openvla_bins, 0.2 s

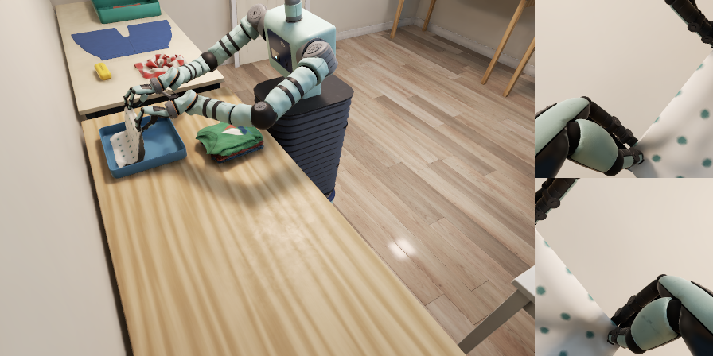R -531 -276 1297, -61 75 27, -58 -19 -79, 0, tips 10 29 105, 17 41 105, 3 43 105. L -455 -180 1197, -61 74 26, 68 33 66, 1, tips 14 -29 105, 18 -42 105, 2 -41 105. Base. Camera 851, 1 -72 -69

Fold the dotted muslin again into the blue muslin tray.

138 131 139 133 135 121 0 128 128 128 128 128 128 128 128 128 138 131 139 133 135 121 0 128 128 128 128 128 128 128 128 128 128 128 128
